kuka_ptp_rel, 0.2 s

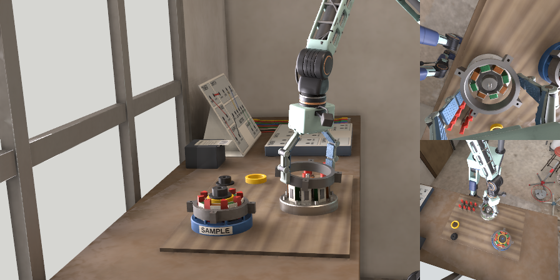R joints 2 36 38 119 -48 40 -67, 424 181 90, 9 -9 -99, 70 72 0, 129. Torso joints 380. Base. Camera 272 1652 495, 26 -95 -20, -97 -25 -6

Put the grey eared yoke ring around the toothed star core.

PTP_REL {A1 -0.18, A2 0.34, A3 -0.37, A4 0.03, A5 -0.43, A6 -0.35, A7 0.28}
GRIP(110.0)
